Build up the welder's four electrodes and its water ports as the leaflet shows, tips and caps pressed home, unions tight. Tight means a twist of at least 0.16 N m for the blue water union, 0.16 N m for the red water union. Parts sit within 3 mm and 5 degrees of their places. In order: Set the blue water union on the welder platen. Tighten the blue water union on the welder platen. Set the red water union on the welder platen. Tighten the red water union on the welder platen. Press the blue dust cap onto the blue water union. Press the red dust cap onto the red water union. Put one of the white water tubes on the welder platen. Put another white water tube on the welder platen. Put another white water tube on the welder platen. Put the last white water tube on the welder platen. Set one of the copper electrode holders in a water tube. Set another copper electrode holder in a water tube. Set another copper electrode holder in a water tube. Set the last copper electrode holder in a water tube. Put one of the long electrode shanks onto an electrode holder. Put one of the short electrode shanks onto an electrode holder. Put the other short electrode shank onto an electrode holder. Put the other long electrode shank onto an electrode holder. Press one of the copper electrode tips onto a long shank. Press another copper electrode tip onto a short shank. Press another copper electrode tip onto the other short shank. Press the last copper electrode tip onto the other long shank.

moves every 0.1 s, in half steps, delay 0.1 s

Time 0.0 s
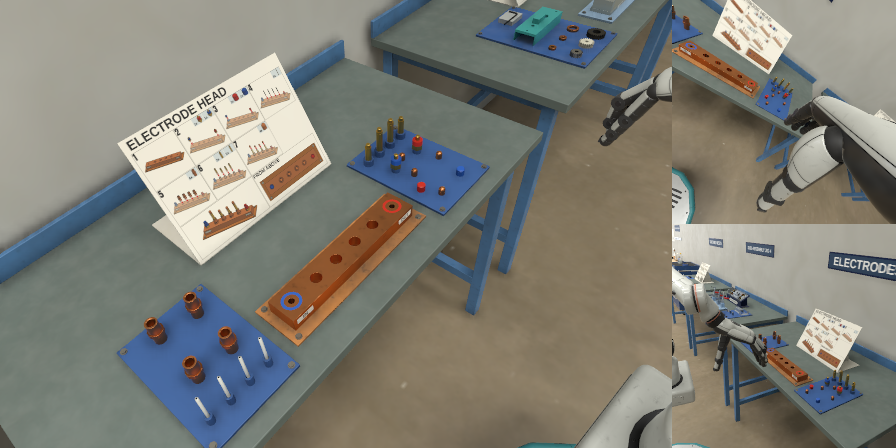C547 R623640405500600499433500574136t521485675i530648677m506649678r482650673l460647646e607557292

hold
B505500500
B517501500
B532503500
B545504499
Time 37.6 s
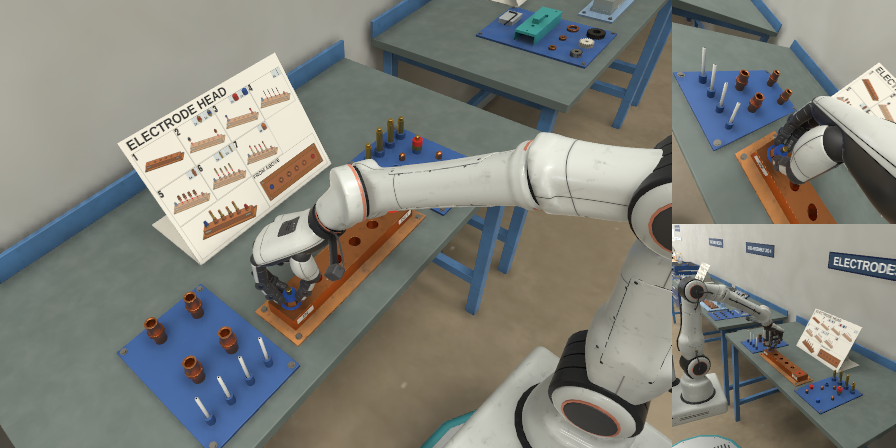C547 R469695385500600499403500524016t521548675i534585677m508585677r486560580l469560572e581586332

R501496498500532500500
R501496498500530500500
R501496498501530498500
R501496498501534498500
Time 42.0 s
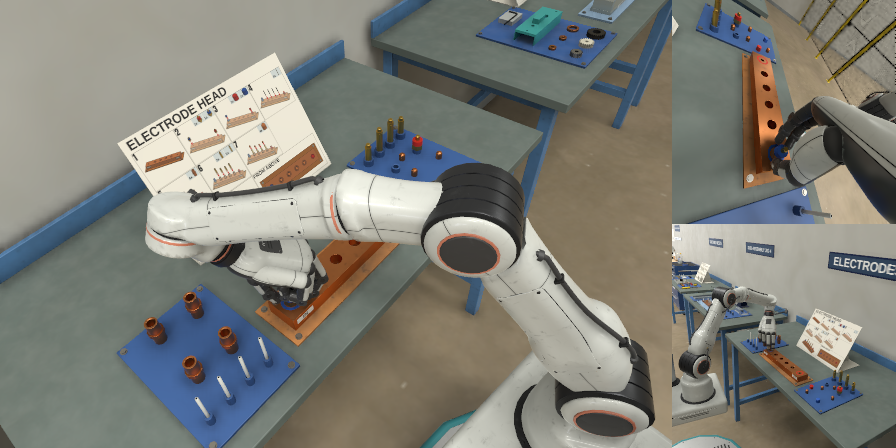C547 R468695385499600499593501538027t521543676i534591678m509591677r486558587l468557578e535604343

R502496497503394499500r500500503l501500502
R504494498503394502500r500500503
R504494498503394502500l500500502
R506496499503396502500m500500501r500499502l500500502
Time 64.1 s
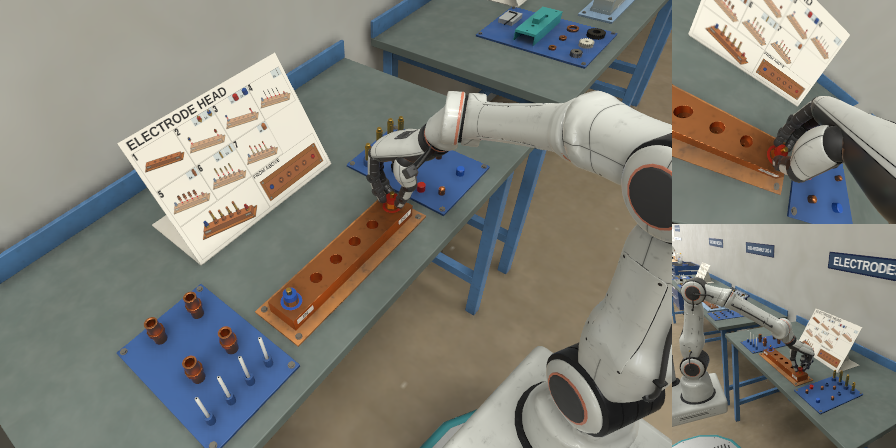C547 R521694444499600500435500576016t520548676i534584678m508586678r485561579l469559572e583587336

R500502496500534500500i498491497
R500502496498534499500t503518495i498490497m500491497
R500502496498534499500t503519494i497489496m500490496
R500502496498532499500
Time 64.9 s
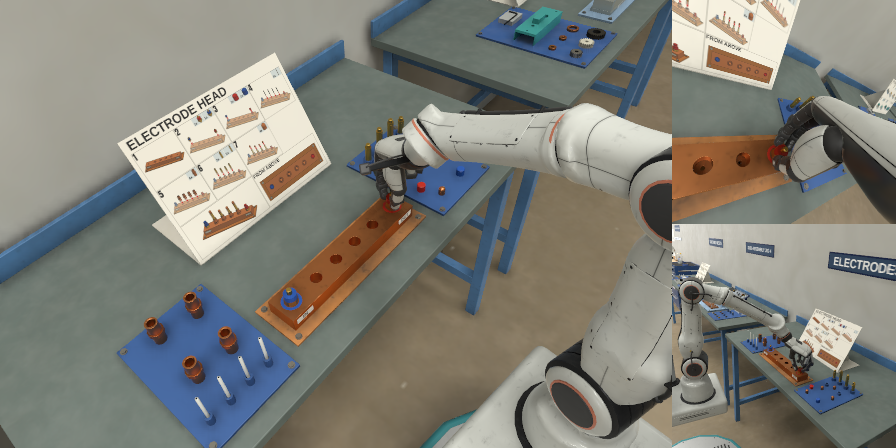C547 R521694444499600500480500598016t521549676i533585678m508587677r485561579l469559572e583586333

R499502497499554497500t503521493i498487495
R499502497498562499500m500488495
R499502497498580499500
R499502497498592499500
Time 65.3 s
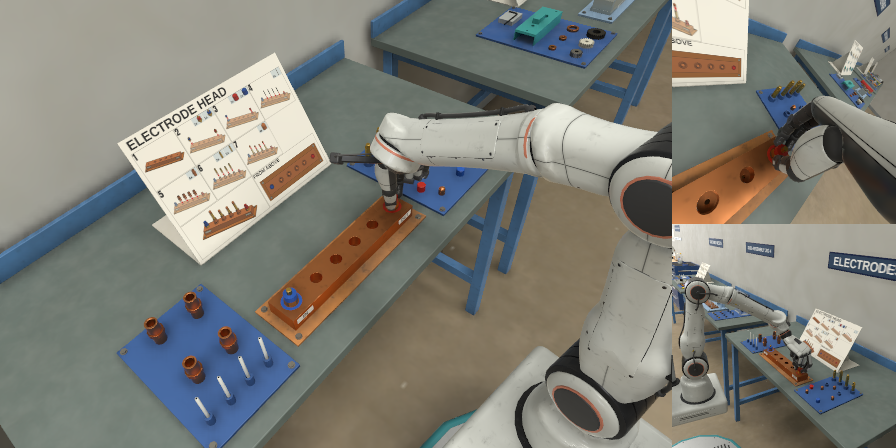C547 R521694444499600500522500598015t521549676i534585678m508587677r485561579l469559572e579587337

R499502497497598498500
R501502498496598500500
R501502498496600500500t502522493i497487496m500488496
R501502498496602500500
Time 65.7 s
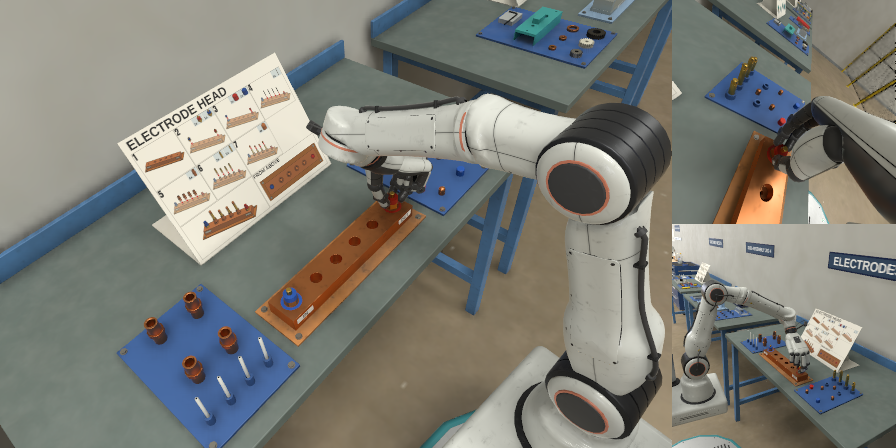C547 R521694445499600501581500559015t522549676i534585678m509586677r485561579l469559572e564592351

R501502498497600501500
R502504497497600501500t502521493m500490496
R502504497496600502500t502519494i497488496m500491497
R502504497496602502500t501518494i497490496m500492497
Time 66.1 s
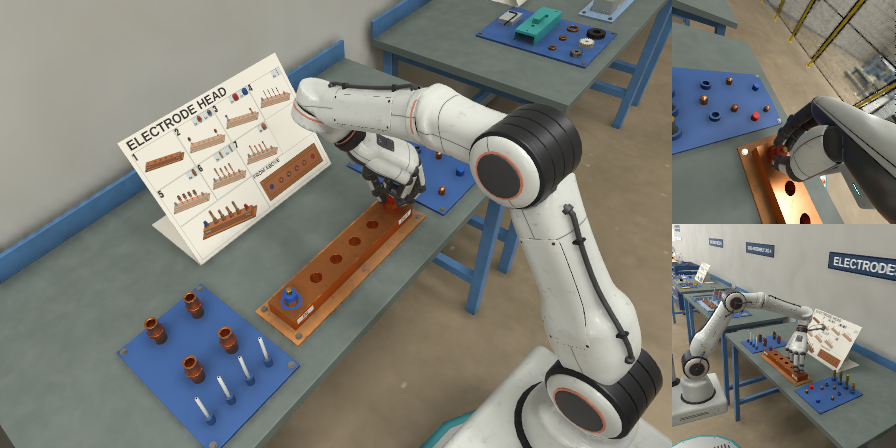C547 R521694445501600502599500488016t522548677i534584678m509586677r485561579l469559572e552603367

R502504497496602502500t501517495
R502502497498600503500t500516495i498491497m500494498
R500502496498600503500t501517495
R500502496498598503500t501518494m500493497
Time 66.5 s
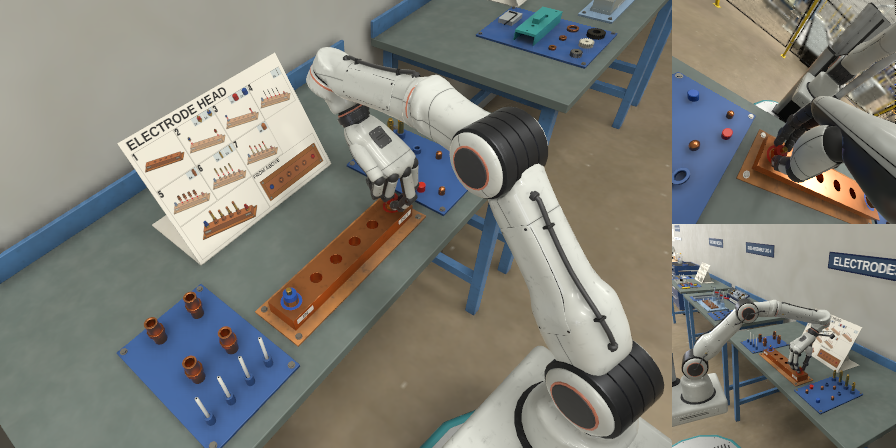C547 R521694445501600501563500422016t522547677i533584678m509585677r485561579l469559572e551613382

R502502497498590503500i498491497
R502502497500582504500m500494498
R499502497500554504500t501521494i498491497m500493498r500501500
R499500497500520504500t502524492i498490496m499492497
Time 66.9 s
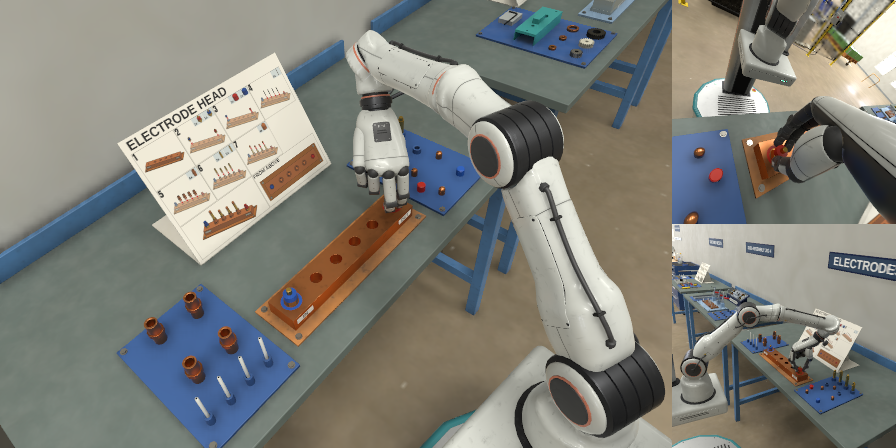C547 R521694445501600500500500400016t522547677i534583678m509585677r485561579l469559572e559613386

Ri497489496
Rt502523493
hold
hold
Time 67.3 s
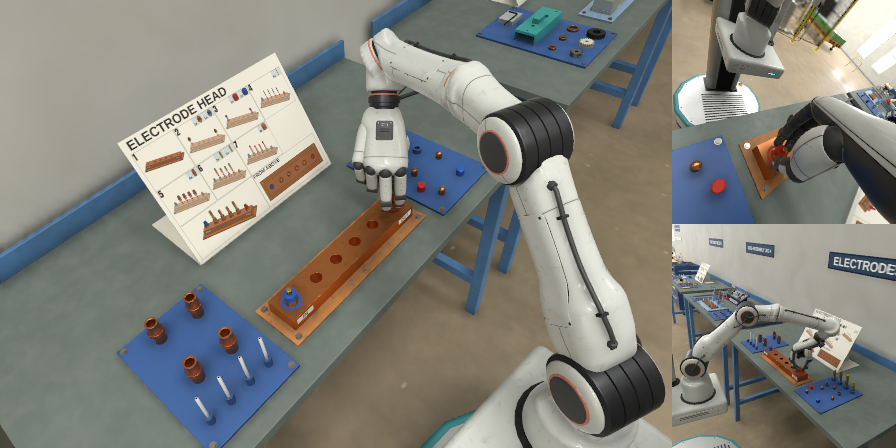C547 R521694445500600500491500400016t522547677i533583677m508585677r486561580l469559572e560612386

R498502496t501513496i499494498m500495498
R498502496500498500500t500501500i500499500m500499500
R498502496500496500500t500499500i500501500m500501500
R499502497500490500500t500499500i500502500m500502500
R499502497500462500500t500499500i500502500m500503500
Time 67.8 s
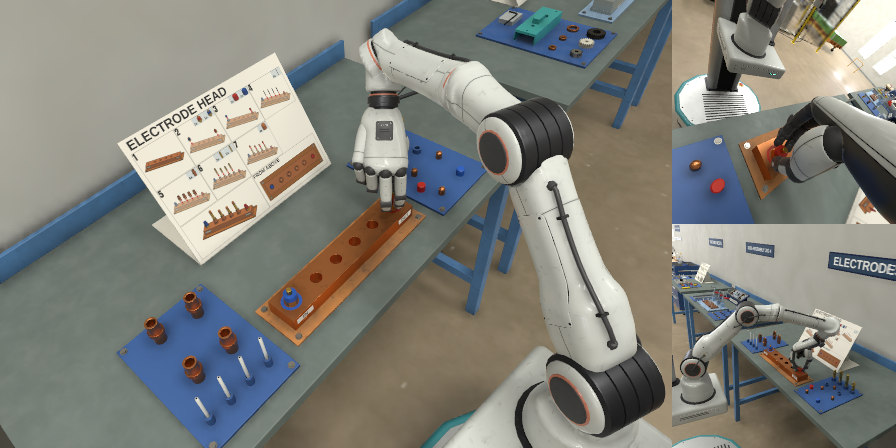C547 R521694445500600500492500400018t522545677i534584678m508585677r486561580l469559572e560612386

R499500497500432500500t500498499i500503500m500503500
R498500496501412498500t499496499i500505500m500505500r500499502l500499502
R498498496501400498500r500499505l501497507
R498498496501394498500t499498500m500502501r500498505l501498505
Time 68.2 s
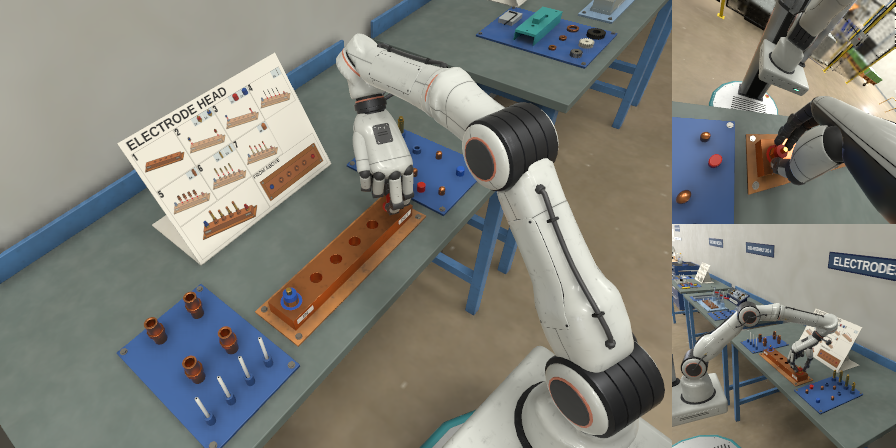C547 R521694445499600500535500406025t522543676i533588678m508589677r486561580l469559573e555614385

R499498497502392497500r500497509l502497505
R499498497502394497500i500501500r500499505l501498504
R499498497502394497500t500501500m501500500r500501505l501498504
R501496498502394497500r500500503
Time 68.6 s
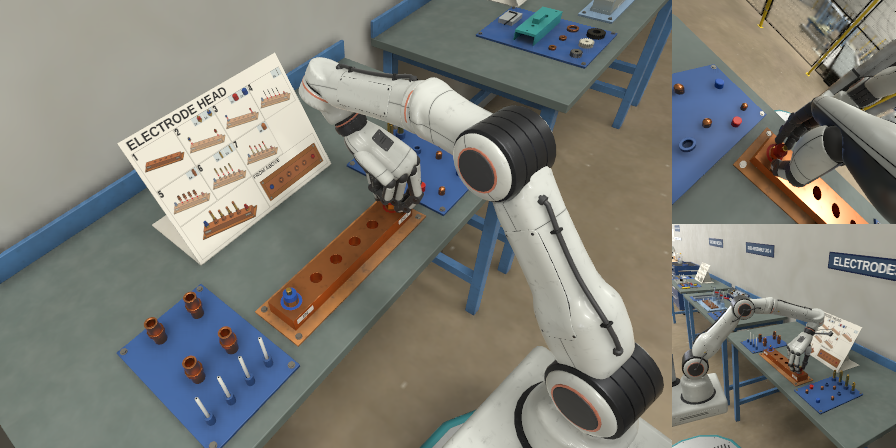C547 R521695445499600500592501460029t521540676i534591678m508591678r486558589l470555580e551607374

R500496496502394497500r500499504l501500502
R500494496503394499500r500499502l500501502
R500496496503392499500r500499502
R502496497503396499500l500501502
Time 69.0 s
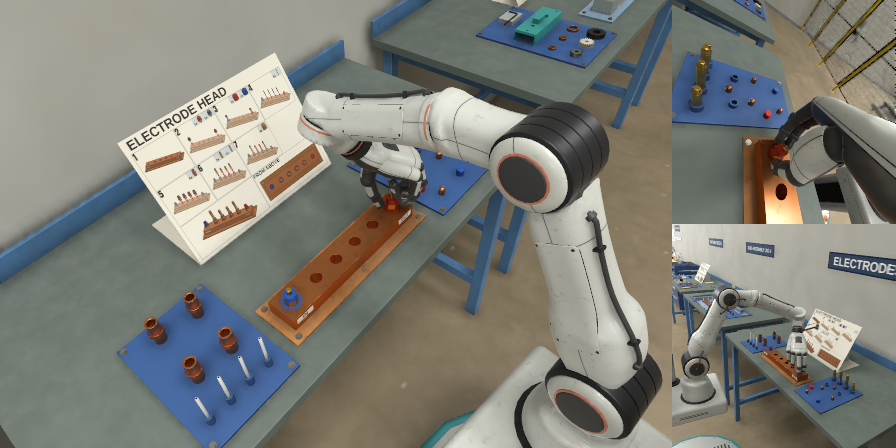C547 R521695445500600499592501538029t521541676i534592678m509591678r486557593l470554583e559595357

R502496497502400501500
R503494495503406502500
R502494497503416502500
R504496498503420502500
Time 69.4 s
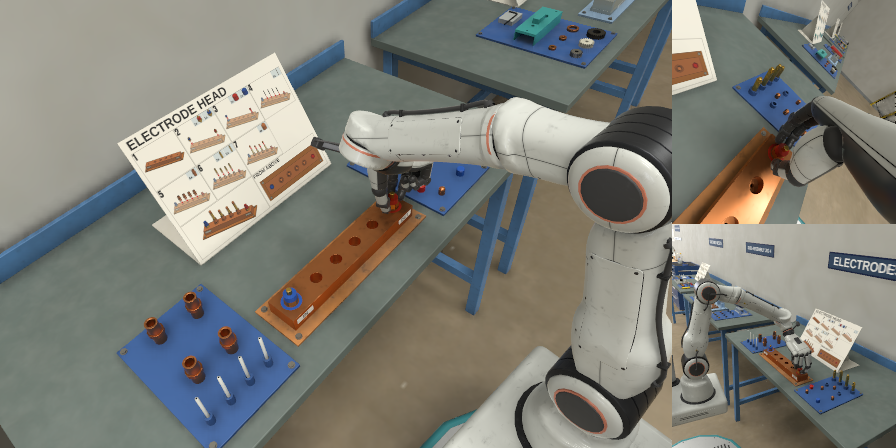C547 R521695444501600499541501591029t521541676i534592678m509591678r486557594l469555585e574588342

R504496498503432502500
R504496498502450504500m499500500
R503496499502460504500
R502498501502464501500
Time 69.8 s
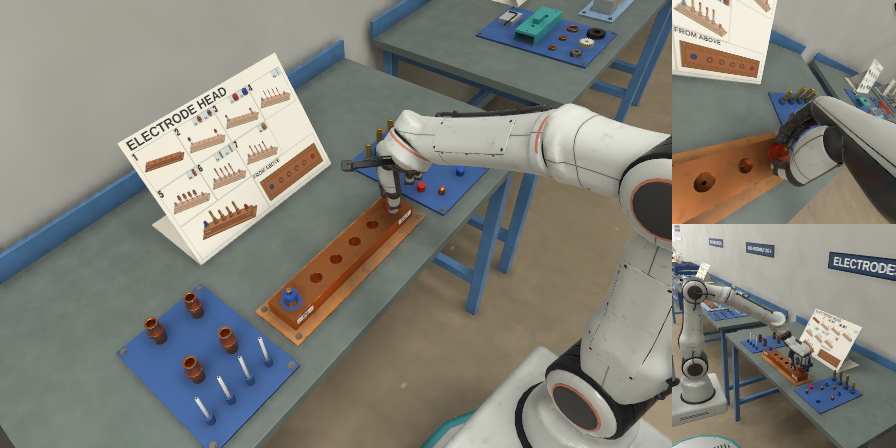C547 R521694444501600499492501600029t521541676i534592678m509592678r486557594l469555585e582587334

R502498501502466501500
R503498499501466503500
R504498500501466503500
R504498500502466501500
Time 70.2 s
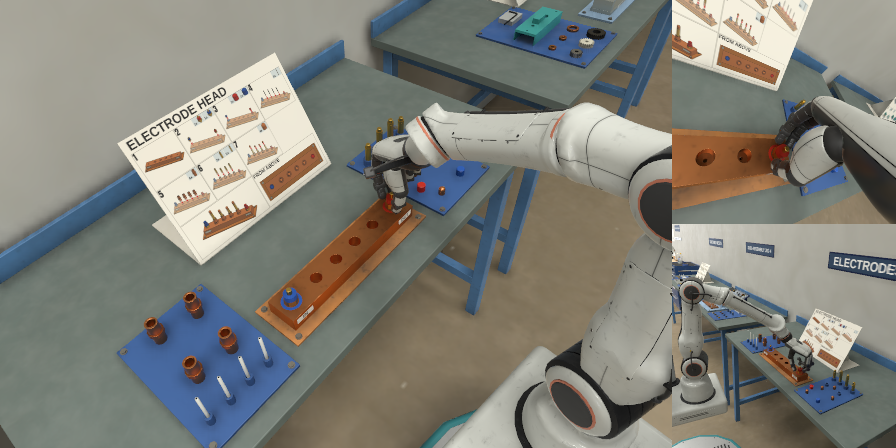C547 R521694444501600500466501594029t521541676i534592678m508592678r486557594l469555585e583586333

R502498501500468500500
R502498501499468502500
R502500501499468502500
R502498501501466503500
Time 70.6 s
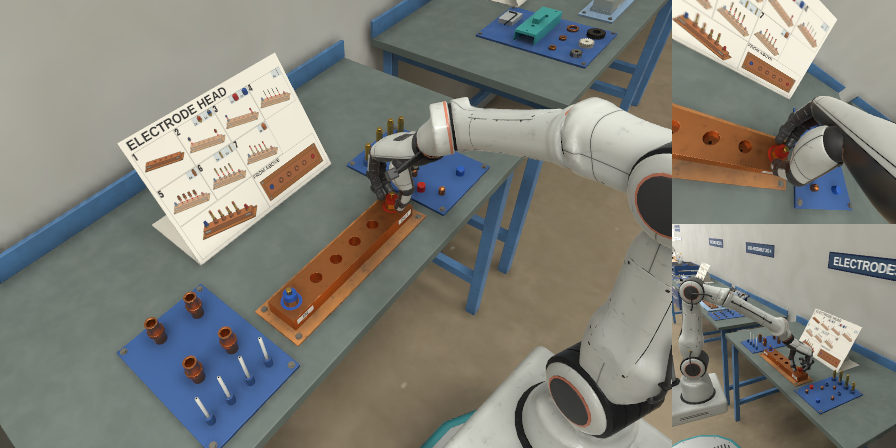C547 R521694444501600500444501583029t521541676i534592678m508592678r486557594l469555585e583586334

R503498499499464502500
R503498499500458500500
R502500501500452500500
R502498501499450502500
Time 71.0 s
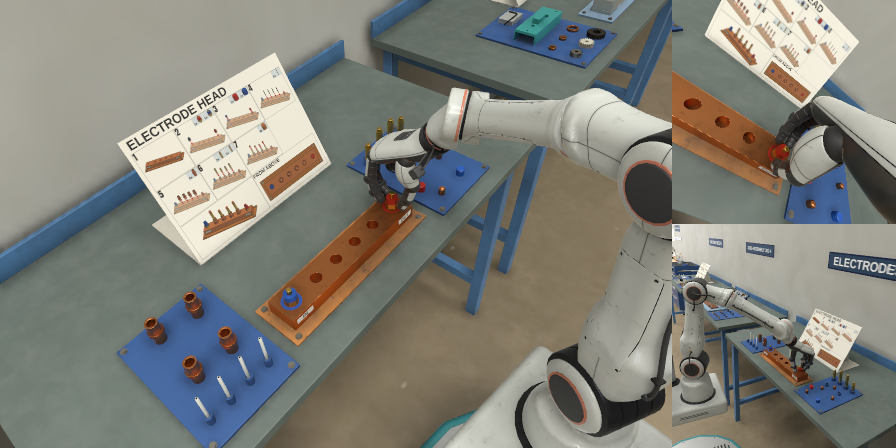C547 R521694444501600500422501563029t521541676i534592678m508592678r486557594l469555585e582587338

R502500501499448502500
R502500501499436502500
R502500501497420501500
R501500503497410501500
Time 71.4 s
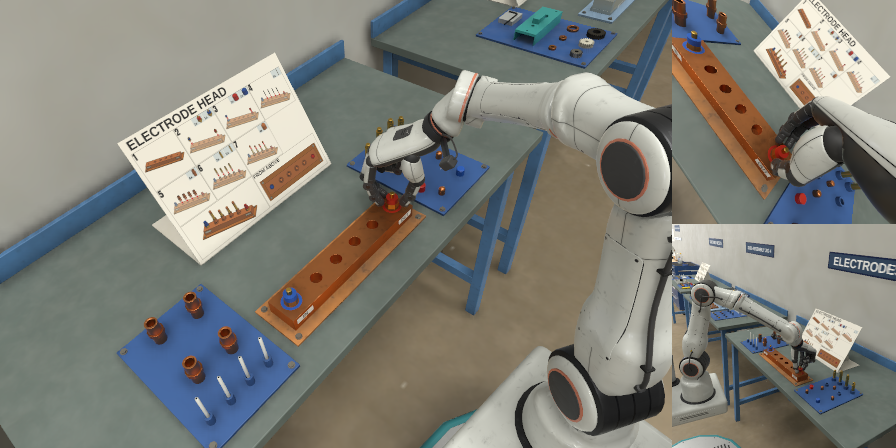C547 R521694444500600501403500525029t521541676i534592678m508592678r486557594l470555585e580589349

R501500503498402499500
R502502501497398498500
R500502500495398497500
R499502502495422497500
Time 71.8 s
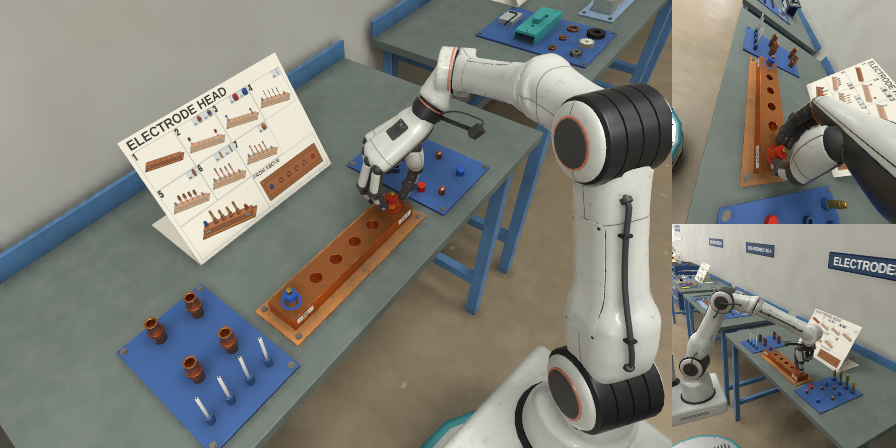C547 R521694445499600502411500455029t521541676i534592678m508592678r486557594l470555585e575596368

R500500500497464498500
R501500498497490498500
hold
hold
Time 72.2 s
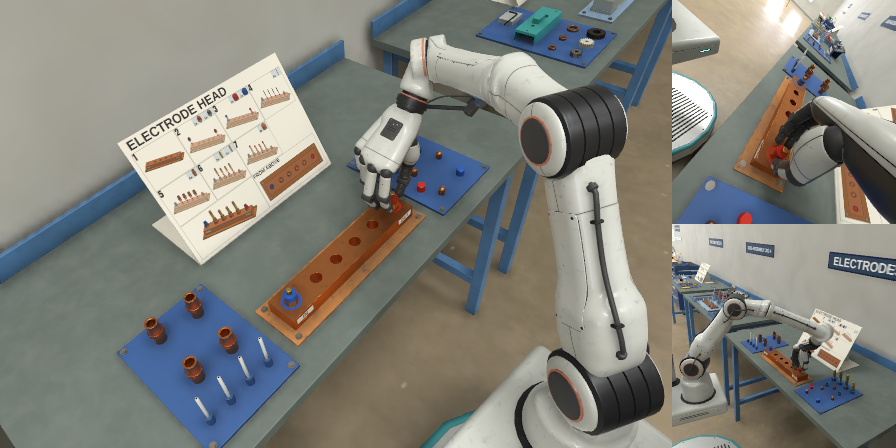C547 R521694445499600501432500426029t521541676i534592678m508592678r486557594l470555585e570603377

R501498498
hold
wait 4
R503498499
hold
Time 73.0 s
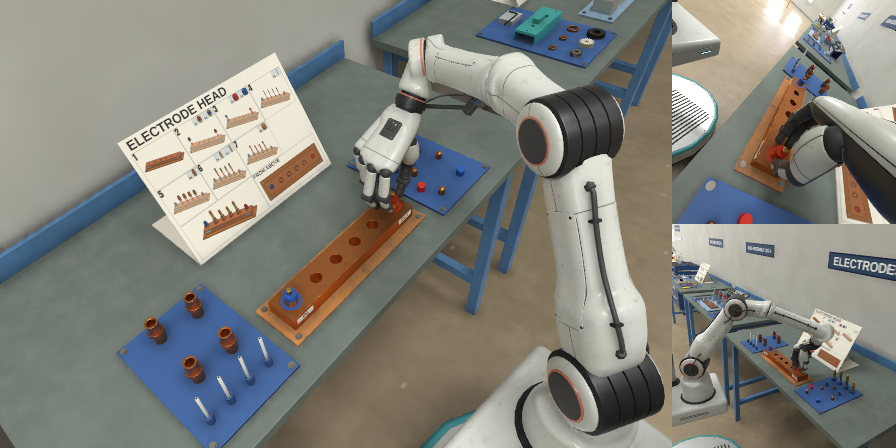C547 R521694445500600500432500426029t521541676i534592678m508592678r486557594l470555585e570603378

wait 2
R501498498500502500500t500504500i500496500m501495500
R503496499500504500500
Rt500504500i500496500m500495500
R503496499500502500500t500503500i500496500m500496500
